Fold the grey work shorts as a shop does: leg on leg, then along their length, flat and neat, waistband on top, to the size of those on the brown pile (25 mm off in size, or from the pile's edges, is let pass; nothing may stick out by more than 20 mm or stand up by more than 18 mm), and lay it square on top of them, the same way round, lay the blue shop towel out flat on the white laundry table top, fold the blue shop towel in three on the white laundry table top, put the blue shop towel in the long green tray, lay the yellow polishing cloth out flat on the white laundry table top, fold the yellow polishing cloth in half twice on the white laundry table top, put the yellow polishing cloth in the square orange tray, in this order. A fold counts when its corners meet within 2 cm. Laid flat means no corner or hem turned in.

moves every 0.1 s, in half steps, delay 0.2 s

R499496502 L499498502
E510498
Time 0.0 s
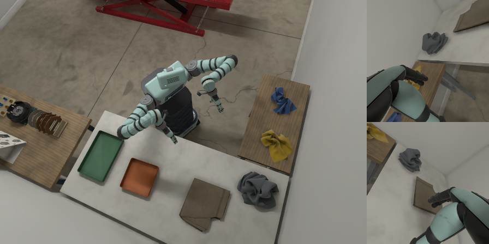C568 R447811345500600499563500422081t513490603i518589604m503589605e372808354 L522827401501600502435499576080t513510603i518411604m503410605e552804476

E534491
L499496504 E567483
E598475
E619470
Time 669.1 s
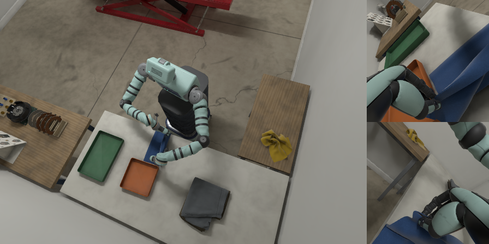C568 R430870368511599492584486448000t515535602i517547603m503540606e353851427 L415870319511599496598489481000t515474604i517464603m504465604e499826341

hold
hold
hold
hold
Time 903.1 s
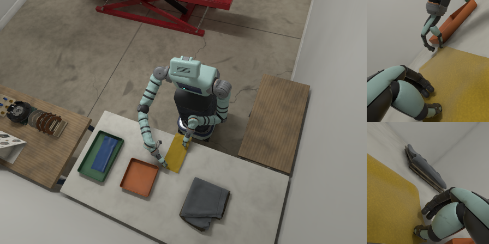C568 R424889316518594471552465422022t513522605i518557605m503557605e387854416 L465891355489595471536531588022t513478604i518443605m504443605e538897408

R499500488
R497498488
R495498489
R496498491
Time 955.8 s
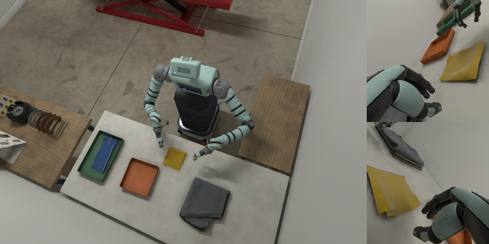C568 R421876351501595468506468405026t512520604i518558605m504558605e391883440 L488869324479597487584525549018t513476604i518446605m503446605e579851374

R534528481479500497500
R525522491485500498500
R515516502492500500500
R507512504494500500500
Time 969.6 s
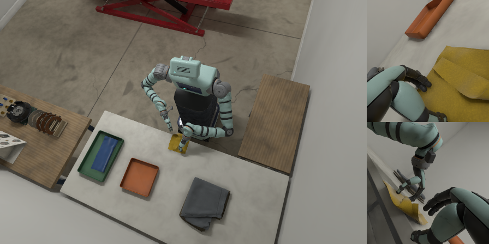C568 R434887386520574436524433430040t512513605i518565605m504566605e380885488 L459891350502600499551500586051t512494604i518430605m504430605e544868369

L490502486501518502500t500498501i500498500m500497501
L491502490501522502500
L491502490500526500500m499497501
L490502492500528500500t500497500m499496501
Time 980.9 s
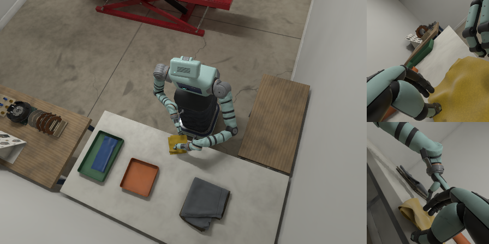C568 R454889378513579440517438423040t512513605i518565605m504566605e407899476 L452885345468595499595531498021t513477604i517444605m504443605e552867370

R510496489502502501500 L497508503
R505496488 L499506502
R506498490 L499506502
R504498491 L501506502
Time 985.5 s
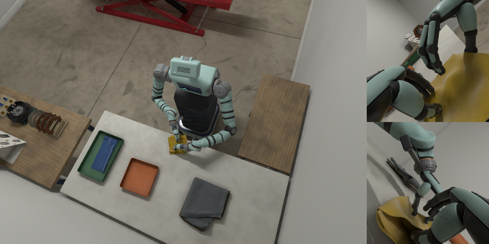C568 R449887364510578439513438423040t512513605i518565605m504566605e402896462 L451890345469595500595531497022t513478605i517444605m504443605e550869372

R491498504500498500500
R492498502
hold
hold
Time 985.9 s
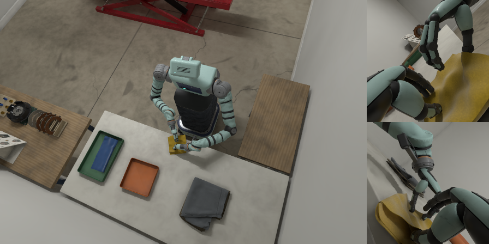C568 R446887364511579439514438423040t513513605i518565605m504566605e399895463 L451890345469595500595531497022t513478605i517444605m504443605e550869372

hold
R496496501
R492496502
R490498501
R485498500
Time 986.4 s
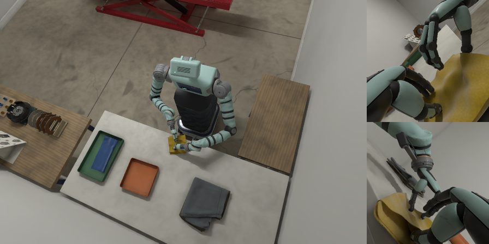C568 R445886364511579439514438423040t513513605i518565605m504566605e398894463 L451890345469595500595531497022t513478605i517444605m504443605e550869372

R484498500
R486498502e479490499
R486498502
R484496502 Lt498504500
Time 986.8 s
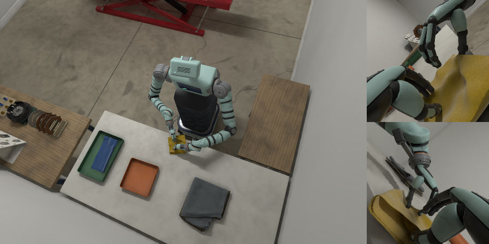C568 R442887364511579439514438423040t513513605i518565605m504566605e396893463 L451890345469595500595531497022t513478605i517444605m504443605e550869372

R485496504
R484496502
R488498501
R492498502
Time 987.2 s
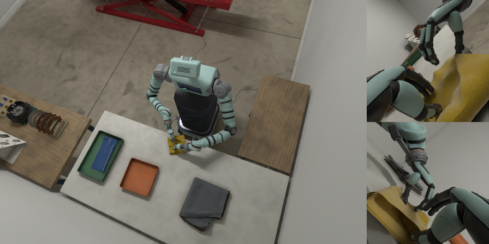C568 R439886365511579439514438423040t513513605i518565605m504566605e392892464 L451890345469595500595531497022t513478604i517444605m504443605e550869372

hold
hold
hold
R502498506 Lt499503501
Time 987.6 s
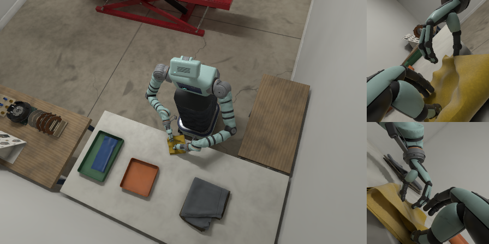C568 R437886365511579439514438423040t513513605i518565605m504566605e390891465 L451890346469595500595531497022t513478604i517444605m504443605e550869372

R500498508
R499496511
R499496511
R499496513
R499496513
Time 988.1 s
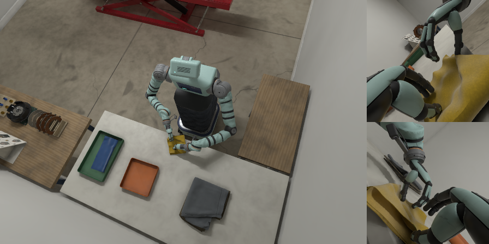C568 R437886366511579439514438423040t513513605i518565605m504566605e390891466 L451890346469595500595531497022t513478604i517444605m504443605e550869372

R499498511
R497498511
R497496511
R499494511
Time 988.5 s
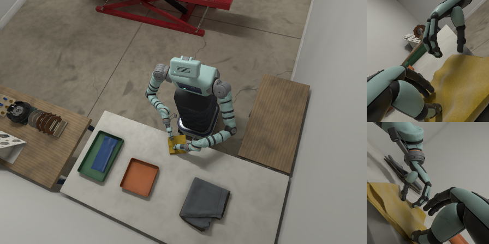C568 R437886369511579439514438423040t513513605i518565605m504566605e390891468 L451890345469595500595531497022t513478605i517444605m504443605e550869372

R499494513
R499496513
R499494511
R499492511
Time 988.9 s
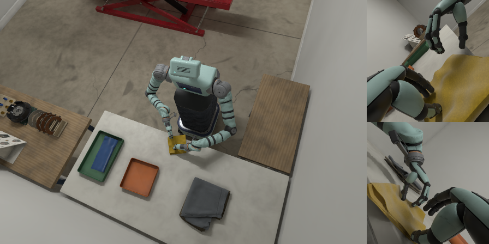C568 R436886371511579439514438423040t513513605i518565605m504566605e389891471 L451890345469595500595531497022t513478605i517444605m504443605e550869372

R499492513
R499490511
R498492509
R500494506
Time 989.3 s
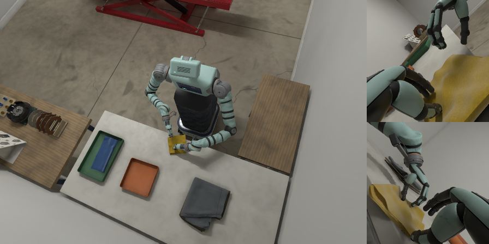C568 R436885373511579439514438423040t513513605i518565605m504566605e389891473 L451890345469595500595531497022t513478605i517444605m504443605e550869372

hold
hold
hold
hold
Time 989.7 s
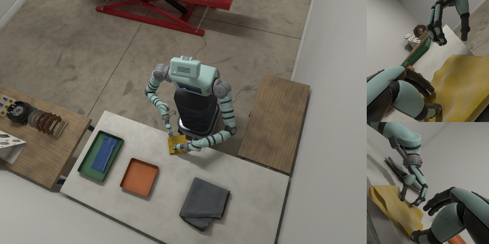C568 R436884375511579439514438423040t513513605i518565605m504566605e388891473 L451890345469595500595531497022t513478605i517444605m504443605e550869372

hold
R495492495504494501500t500507500i500495500m500495500
R487486489509488504500
R481482482516484504500t500506500i500495500m500495500 Lt499504501
R476480479520482505500t500504500i500495500m500495500
R473484476520480507500t500501500i500499500m500500501
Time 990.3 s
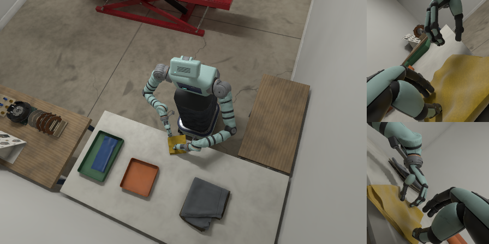C568 R434882373513582444520442421030t513518605i518561605m504562605e383887470 L451890345469595500595531497022t513478605i517444605m504443605e550869372

R473490476520480507500t500506499i500496499m500498500
R474492478519480508500t500502500i500498500m500498500
R474494480519480509500t500505499i500496499m500497499
R479494485516484506500t500499500i500500501m500498500
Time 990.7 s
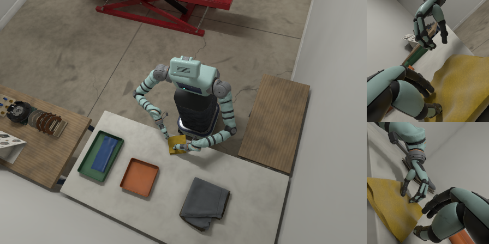C568 R428880368516590459535456417023t513523604i518557605m504559605e369872459 L451890345469595500595531497022t513478605i517444605m504443605e550869372

R487494491509490504500i500501500 Lt498504500
R495496497505494503500
hold
hold
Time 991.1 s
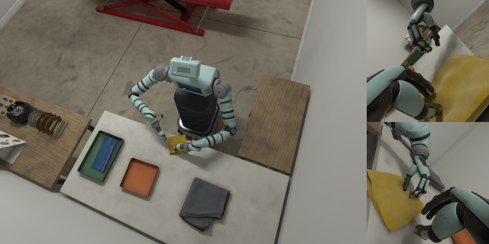C568 R424879365515594470545466417021t513523604i518556605m504557605e363860452 L451890345469595500595531497022t513478605i517444605m504443605e550869372

hold
Lt499503500
hold
R502498499
hold
R502498501
hold
Lt499503501
R502498501
R510502499
R518508497
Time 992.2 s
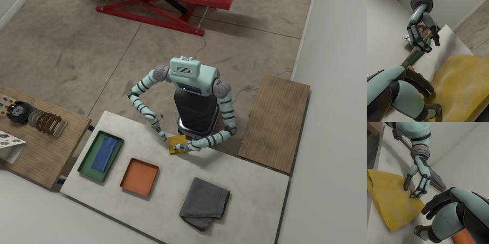C568 R424879365515594471546467417022t513522604i518557605m504556605e363860452 L451890345469595500595531497022t513478604i517444605m504443605e550869372

R525514493
R531518494
R528516495
R520514497
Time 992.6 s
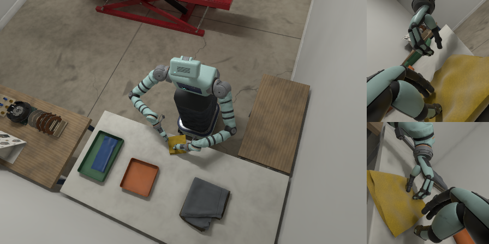C568 R427882364515594471546467417022t513522604i518557605m504556605e365862450 L451890346469595500595531497022t513478604i517444605m504443605e550869372

R514514498
R508514500
R506512500
R504510501
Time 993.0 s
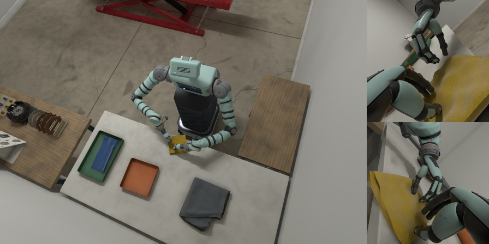C568 R432886362515594471546467417022t513522604i518557605m504556605e369866448 L451890345469595500595531497022t513478604i517444605m504443605e550869372

R504510501
R502508501
R502504499
R501502502
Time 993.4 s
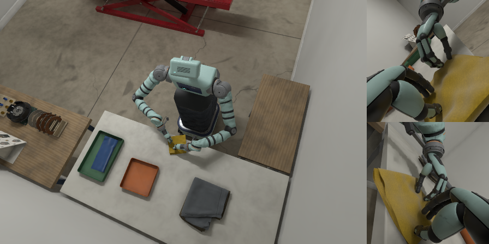C568 R433889362515594471546467417022t513522604i518557605m504556605e370868448 L451890345469595500595531497022t513478604i517444605m504443605e550869372

R501500502
hold
Rt500498501
hold
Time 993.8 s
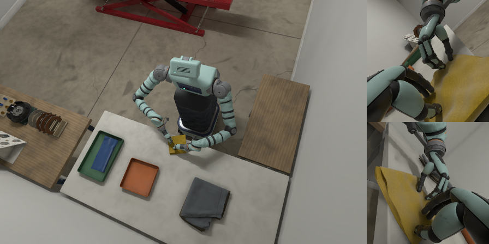C568 R433890362515594471546467417021t513523604i518557605m504556605e370869448 L451890346469595500595531497022t513478604i517444605m504443605e550869372

Lt499503501
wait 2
R501502502t501497500
L498502501
R499502504 L495502497
R497502505 L490502494
R497502505t501496501 L488502495
Rt501495501 L487504497t498502500
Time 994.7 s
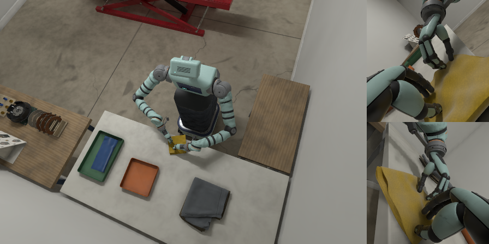C568 R433890363515594471546467417020t513524604i518557605m504556605e370869449 L451890345469595500595531497022t513478605i517444605m504443605e550869372

R497502505 L487504499
R497502505t500494502 L485502500
R497502505t500493502 L485502498
R498502507t500492502 L484502496t500502500
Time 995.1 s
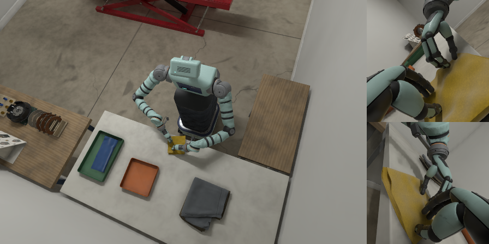C568 R432890363515594470546467417020t513525604i518557605m504556605e370869450 L448890344469595500595531497022t512478605i517444605m504443605e547869371

R498502507 L484502496
R498502507t500490501 L485502498
R498502507 L485502498
R498502507t500490501 L485502498
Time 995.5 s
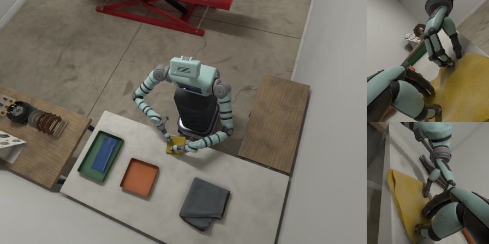C568 R432890364515594470546467417019t513525604i518557605m504556605e369869451 L445890343469595500595531497022t512478604i517444605m504443605e544868370

R498502507 L487502499t501501500
R498502507t500491501 L487502499
R500504506 L487502499
R500504508 L488500501
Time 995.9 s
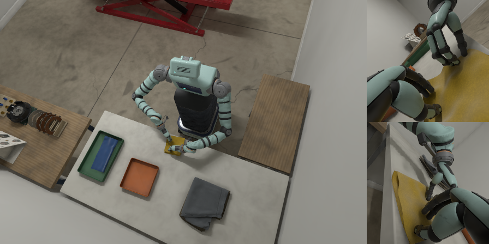C568 R432890365515594470546467417021t513523604i518557605m504556605e369869452 L442890343469595500595531497022t512478604i517444605m504443605e541868370

Rt500491501 L490500503
L492500502t500501501
hold
hold
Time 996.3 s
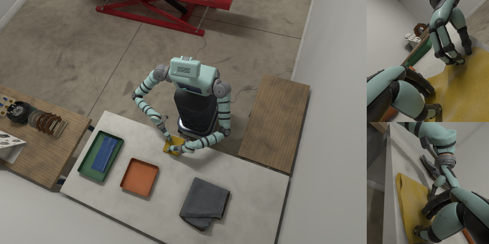C568 R431890366515594470546467417022t513522604i518557605m504556605e368869452 L439891343469595500595531497022t513478604i517444605m504443605e539868369

hold
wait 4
R501498504 L501494502
R501492504 L501488502
R501486502t500493501 L501480502
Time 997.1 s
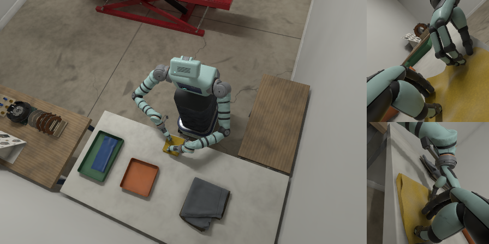C568 R432890367515594471546467417023t513522604i518557605m504556605e368869452 L439890343469595500595531497022t513478605i517444605m504443605e538868369

R499482502t500496501 L502474501t500499500
R499482504t500503500 L507472502499496502500
R502484501500502500500t500507499 L511474503499492504500
R504486499t500507499 L527474501500486506500
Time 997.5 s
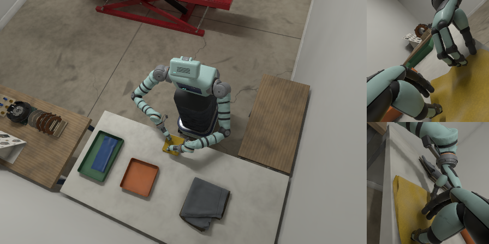C568 R431887367515594471546467417030t513514606i518557605m504556605e367867452 L439886343469595500595531498022t513479605i517444605m504443605e539866368

R504488499500502500500 L546474502498482509500
R504488499 L559476511499480511500
R504490499498502501500 L567478518499480511500
R504492499 L567478520499480511500e565520537
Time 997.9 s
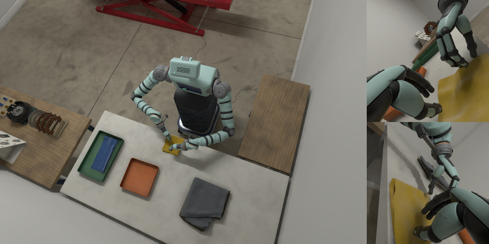C568 R432885366515594471544467417023t513521605i518557605m504556605e367867451 L446881343464593495593537508022t513478605i517444605m504443605e547867369

R504492499500504500500 L562482523499480511500
R504492499 L550490526498478509500
R508494498500502500500 L539496529498478509500
R511494493500502500500 L531500533497476511500
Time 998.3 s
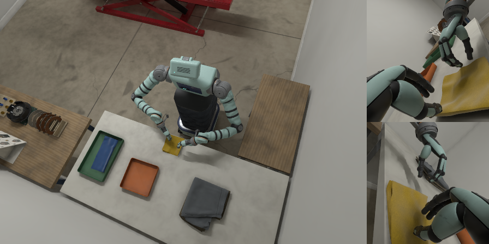C568 R432883366514594470543467416023t513521605i518557605m504556605e368867450 L460877347458590487587544522022t513478605i517444605m504443605e562871377

R512494489500504500500 L529502538493474512500
R513494488500504500500 L524502543493474512500
R517494487500504500500 L520502546493474512500
R518494483 L518504547493474512500
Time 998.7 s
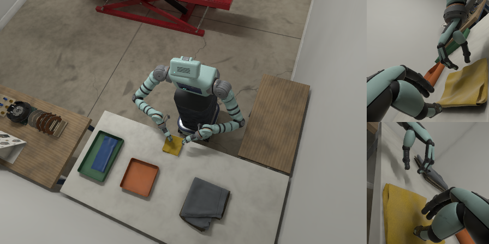C568 R435882364514594470541467415023t513521605i518557605m504556605e370868447 L467877354453585475577553537022t513478605i517444605m504443605e569880391

R520494482498504501500 L518506547493474512500
R519496485 L515504540494478510500
R514496490 L510500529497486505500
R507496496 L505498513499494502500
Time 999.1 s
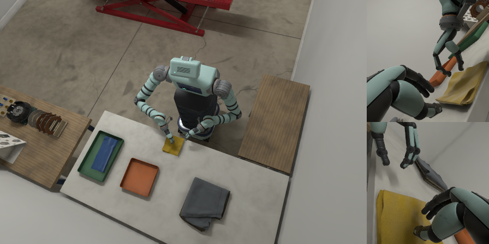C568 R439882360513594469538467414023t513521605i518557605m504556605e374869442 L471879364452579462563562548022t513478605i517444605m504443605e567892413

hold
L501498502
hold
hold
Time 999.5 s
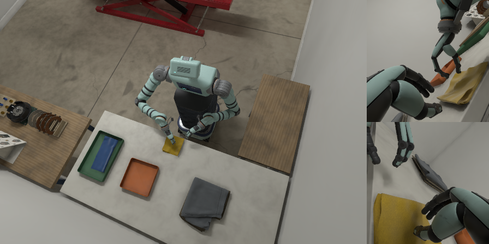C568 R440882358513594469538467414023t513521605i518557605m504556605e376869440 L472879366452578459559563550022t513478605i517444605m504443605e565895422

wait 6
L499496502
R499496502
hold
hold
hold
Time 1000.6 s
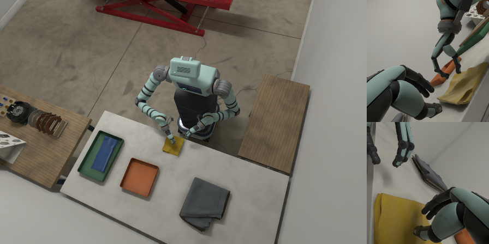C568 R440882358513594469538466414023t513521605i518557605m504556605e375869440 L472879366452578459559563550022t513478605i517444605m504443605e565895422

R501504498 L501504502t500505500i500495500m500495500
R504510493 L499510502t500510500i500490500m500490500
R506512492 L498514501t500514500i500486500m500486500
R506512492 L498516499
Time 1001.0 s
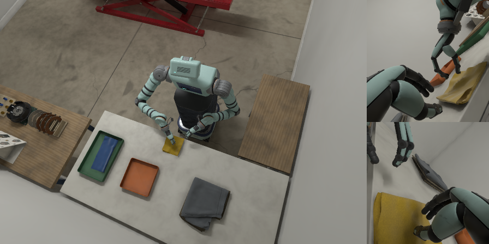C568 R440883358513594469538467414023t513521605i518557605m504556605e376870440 L472879366452578459559563550027t513480605i518441605m504441605e565895422

R505512495 L496518499
R503510497 L496518499
R502510499 L496516499
R500510500 L498514499
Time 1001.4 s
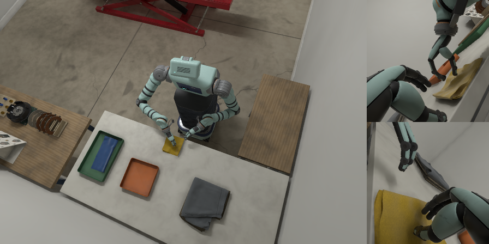C568 R441886356513594469538467414023t513521605i518557605m504556605e377871439 L471884366452578459559563550051t513492605i518429605m503429605e566895424

R500508500 L496516501
R501506502 L494514502
R501506502 L494512502
R501506502 L496512501
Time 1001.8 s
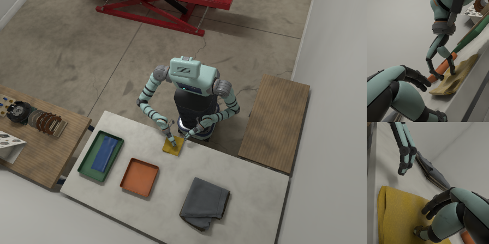C568 R441889356513594469538467414023t513521605i518557605m504556605e378872440 L470888365452578459559563550051t513493605i518429605m503428605e565896425

L498508501
R501502502 L498504499
hold
hold
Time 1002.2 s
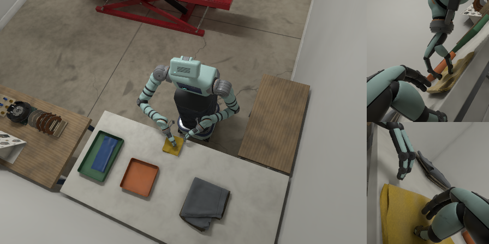C568 R441890356513594469538466414022t512522604i518557605m504556605e378873440 L469891365452578459559563550051t513493605i518429605m503428605e565896426

R500500500
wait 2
R501500504
R502502508
R504502509
R505500511t502497501
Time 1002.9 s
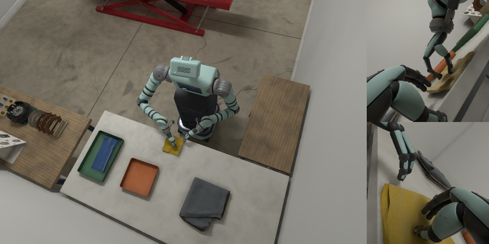C568 R441890356513594469538467414021t512523604i518557605m504556605e378873441 L469891365452578459559563550051t513493605i518429605m503428605e565896426

R505500513t502496501
R506498515t502495501
R506500515t502494501
R504500514t502494501
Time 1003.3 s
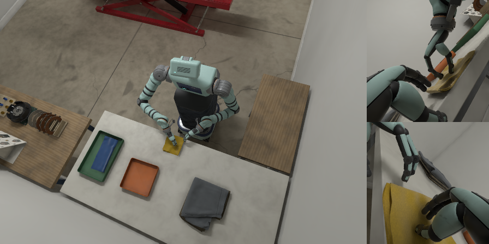C568 R442890358512594469538466414019t512525604i518557605m504556605e378874442 L469891365452578459559563550051t513493605i518429605m503428605e565896426

R504500515
R506500515t501493501
R506500515
R506500515t501493501
